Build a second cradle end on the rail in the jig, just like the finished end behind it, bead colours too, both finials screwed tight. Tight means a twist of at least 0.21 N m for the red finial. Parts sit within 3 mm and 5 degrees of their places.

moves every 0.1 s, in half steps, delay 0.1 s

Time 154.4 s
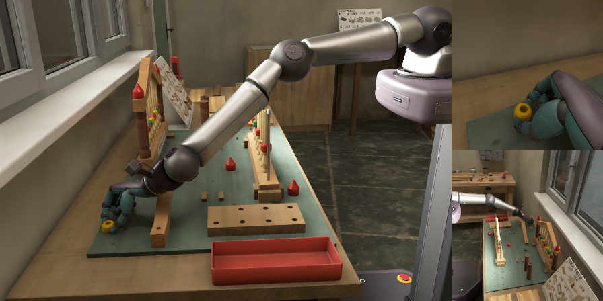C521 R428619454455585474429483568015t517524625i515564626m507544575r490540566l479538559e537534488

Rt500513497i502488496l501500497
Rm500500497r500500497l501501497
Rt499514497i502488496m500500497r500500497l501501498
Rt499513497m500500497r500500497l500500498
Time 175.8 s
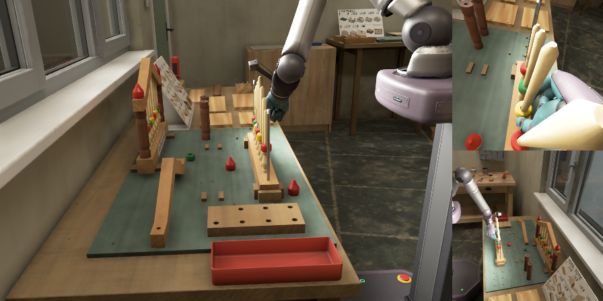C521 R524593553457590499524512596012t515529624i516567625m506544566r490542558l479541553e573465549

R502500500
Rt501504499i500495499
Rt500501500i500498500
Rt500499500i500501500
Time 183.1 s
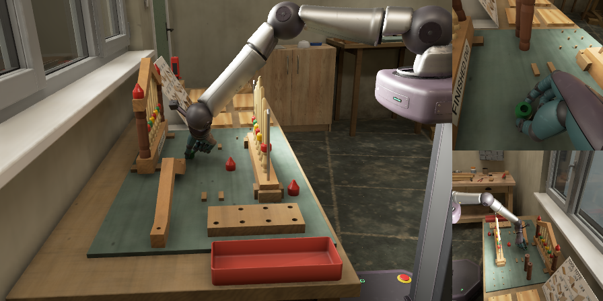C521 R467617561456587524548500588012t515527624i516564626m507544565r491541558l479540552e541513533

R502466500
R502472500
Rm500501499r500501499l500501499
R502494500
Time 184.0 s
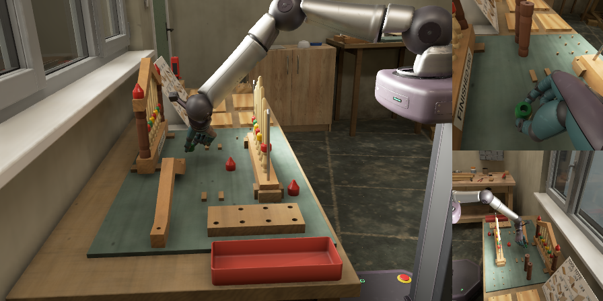C521 R468611561456587524548500588013t515527624i516564626m507545562r490542556l478542551e542508534

R531386471
R540382456498498500500
R549382444498494500500
R559390437500490500500
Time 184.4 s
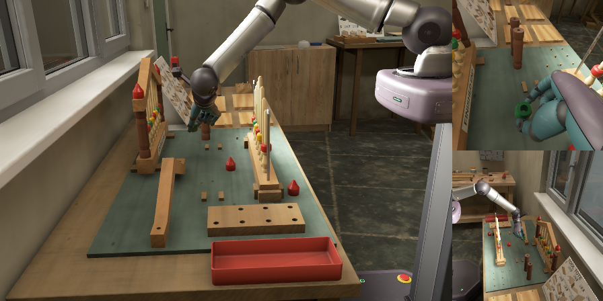C521 R473590555456587524548500588013t515527624i516564626m507545562r490542556l478542551e547491535

R565398431500484500500
R571404431500482498500
R571406429500480498500
R575408429500478498500
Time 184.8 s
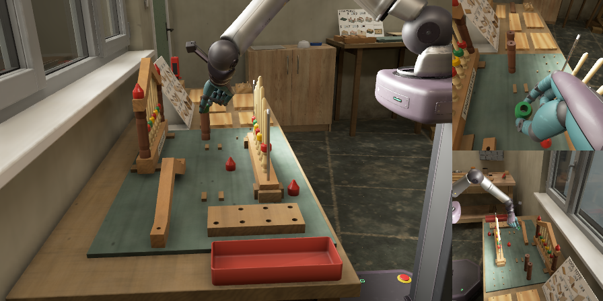C521 R484573544454586520539500592013t515527624i516564626m507545562r490542556l478542551e557472533

R579414428500474498500
R587422428500472498500
R593432430500470498500
R603442435500468498500
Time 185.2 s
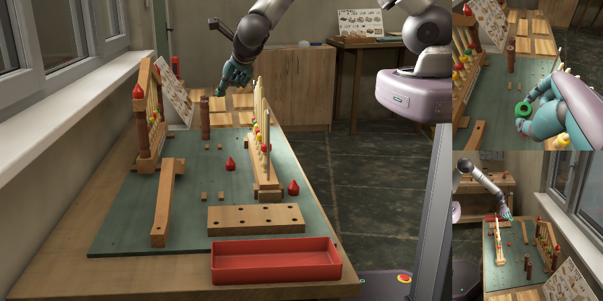C521 R497558531452587513525500597013t515527624i516564626m507545562r490542556l478542551e571455528

R609454441500464498500
R614472451500462498500e614438467
R610492465500460498500
R585514482500466498500
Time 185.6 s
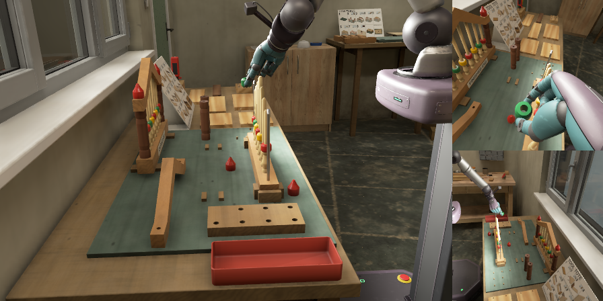C521 R516551520451587503503499600013t515527624i516564626m507545562r490542556l478542551e589442522

R554526493500474498500
R524522499
R508512500
hold
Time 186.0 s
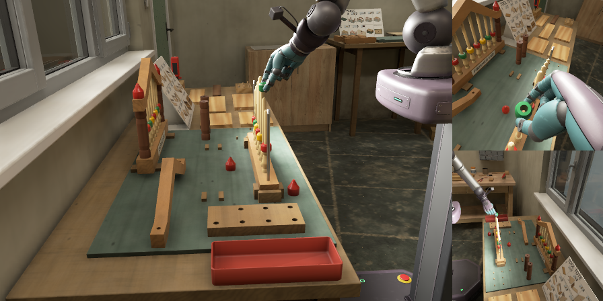C521 R525554518452587496489499599013t515527624i516564626m507545562r490542556l478542551e598439520

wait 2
R502504502
R502512502
R500522502
R500530502
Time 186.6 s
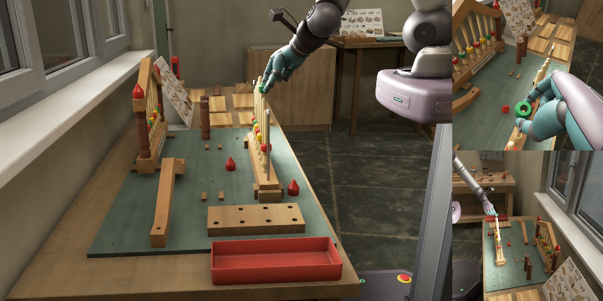C521 R525555519452588496489499599013t515527624i516564626m507545562r490542556l478542551e597439520

R500536502
R500542502
R500558502
R498574502
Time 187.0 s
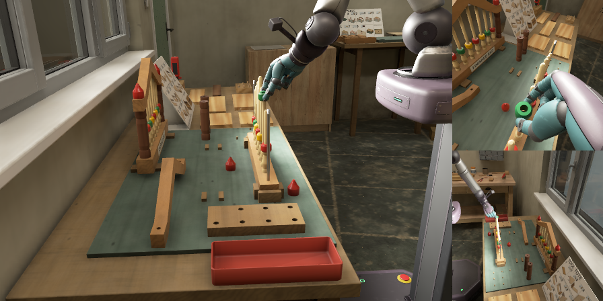C521 R525561519452588496489499599013t515527624i516564626m507545562r490542556l478542551e589443523

R500586502
R502590502e400580533
R506592500
R508592500
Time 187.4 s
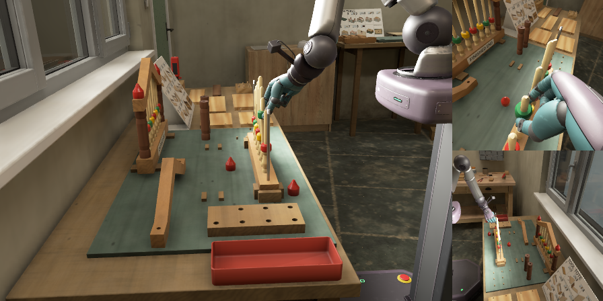C521 R524573519452588496489499599013t515527624i516564626m507545562r490542556l478542551e573453529

R506586500
R504572500
R502546500
R502522500
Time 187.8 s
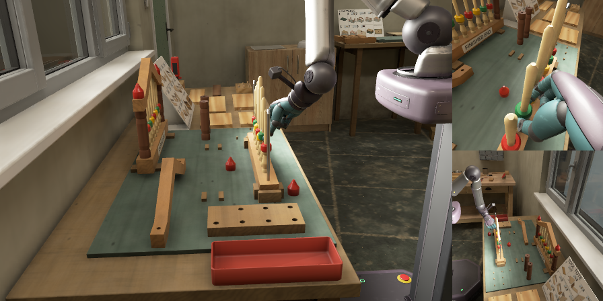C521 R525590519452588496489499599013t515527624i516564626m507545562r490542556l478542551e559468531

hold
hold
hold
Rt501506499i500494498
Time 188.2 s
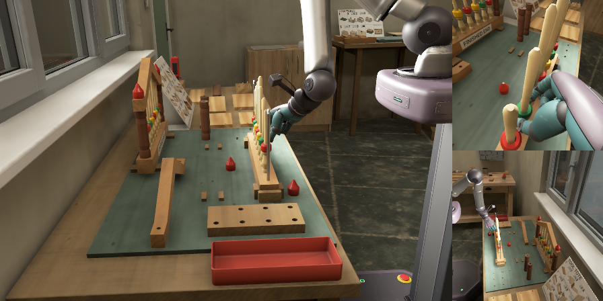C521 R525593519452588496489499599013t515527624i516564626m507545562r490542556l478542551e557471532

Rt501500500i500499500
Rt500498500i500502500
Rt500496500i501504500
Rt499496500i500504500
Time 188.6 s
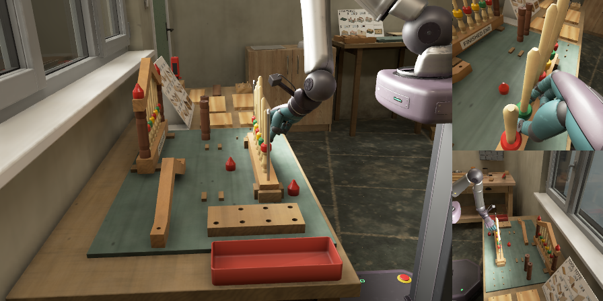C521 R525593519452588496489499599014t516526624i515565626m507545562r490542556l478542551e557471532

Rt500497500i500503500
Rt499500500i500503500m500499504r500500503l500499503
Rt500501500i500502500m500498507r500499503
Rm500498507r500499503l501497504
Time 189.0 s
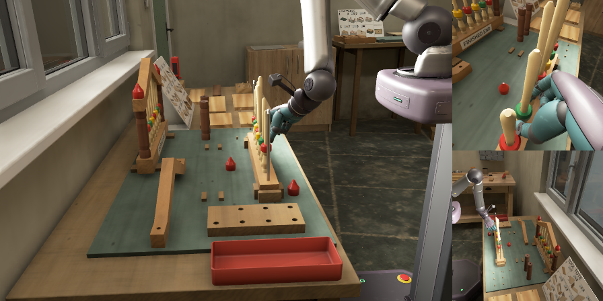C521 R525593519452588496489499599020t515522624i516569626m507545563r490542557l478542551e557471532

Rm499500506r500499506l500499503
R508492500i499500500m499500505r500499505l500500503
R520478501r500499504l500500503
R536458506r500500502
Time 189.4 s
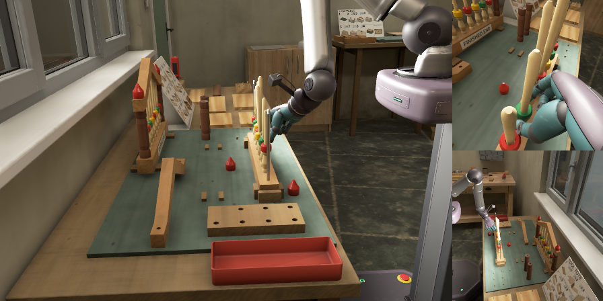C521 R525593519452588496489499599019t515523624i516571626m506543572r490541563l478540556e557471532

R554440511m500501501r500500502e556440505
R559428531504500494500l501500502
R551424558509502484500
R536422588513506473500t500499500m500500501
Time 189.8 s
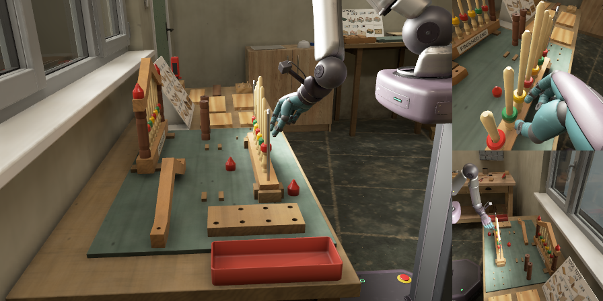C521 R532584521452588496489498599019t515523624i515571626m506543573r490540566l478539558e565461532

R517422605516508467500
R501422610518510465500t500498500i500502500
R489424612516510467500t500498500
R479428613515510469500t500497500i500503500e562472491
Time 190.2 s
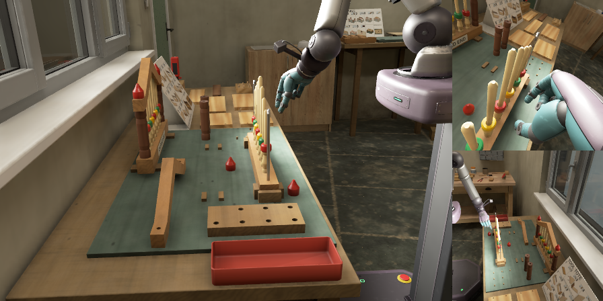C521 R537571538468595506492491599020t515522624i515571626m506543574r490540566l479539559e586445528

R473432611513508471500e540486504
R465438612513508473500t500497500i500503500
R455442616511508476500
R444450618511506480500t500497500i500503500
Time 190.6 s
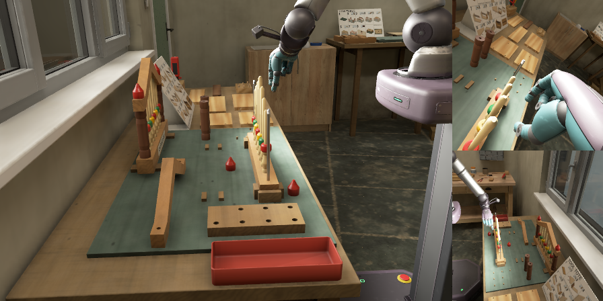C521 R533559557486598515496484599025t515519624i515575626m506543574r490540566l479539559e595442528

R437456615509506482500
R433466615507504486500t500497500i500502500
R431478615
R427492615t500497500i500503500
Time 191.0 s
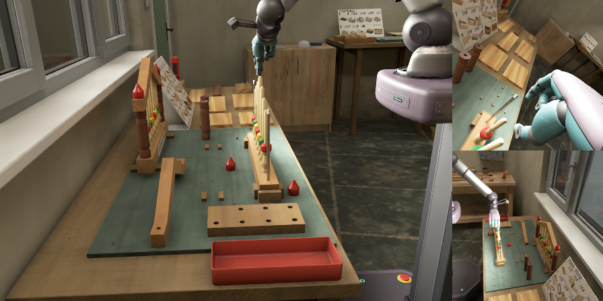C521 R524552575497598520497480598029t515517624i515577626m506543574r490540566l479539559e591445534

R417506606
R409520598
R406534588
R402546580
